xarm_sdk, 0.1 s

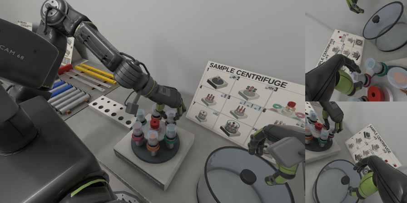R 341 -369 243, 0 0 -100, 81 58 0, 49, tips 15 15 124, 23 79 126, 6 79 125, -10 40 66, -21 39 60. L 386 -97 181, 25 3 -97, -58 80 -12, 22, tips 16 -25 124, 24 -60 125, 7 -65 125, -10 -43 56, -22 -41 51. Base. Camera 67 -307 550, 57 54 -62, 67 -74 -3
right.set_servo_cartesian([341.2, -369.3, 242.9, 179.8, -0.1, 125.4])
right.set_gripper_position(435)
right.move_thumb(15.1, 14.7, 124.4)
right.move_index(23.4, 79.0, 125.6)
right.move_middle(6.1, 78.6, 125.2)
right.move_ring(-9.8, 40.3, 66.2)
right.move_little(-21.4, 39.3, 59.7)
left.set_servo_cartesian([385.5, -96.8, 180.8, -172.7, 12.6, -142.4])
left.set_gripper_position(192)
left.move_thumb(15.9, -25.4, 123.9)
left.move_index(24.1, -59.6, 125.0)
left.move_middle(6.5, -64.7, 125.2)
left.move_ring(-9.7, -42.9, 55.6)
left.move_little(-21.7, -41.5, 50.6)
base.move(0.0, 0.0, 0.0)

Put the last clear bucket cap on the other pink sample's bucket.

right.set_servo_cartesian([341.1, -369.3, 243.0, 179.8, -0.1, 125.4])
right.set_gripper_position(432)
right.move_thumb(14.9, 14.1, 124.4)
right.move_middle(6.0, 79.0, 125.2)
right.move_ring(-9.9, 40.2, 65.5)
right.move_little(-21.0, 39.2, 59.1)
left.set_servo_cartesian([386.5, -96.8, 184.1, -172.5, 12.7, -142.4])
left.set_gripper_position(63)
left.move_thumb(19.0, -56.9, 112.0)
left.move_index(21.4, -45.1, 119.8)
left.move_middle(5.6, -48.6, 118.0)
left.move_ring(-9.9, -42.3, 56.1)
left.move_little(-21.1, -41.0, 51.1)
base.move(-0.1, 0.0, 0.0)
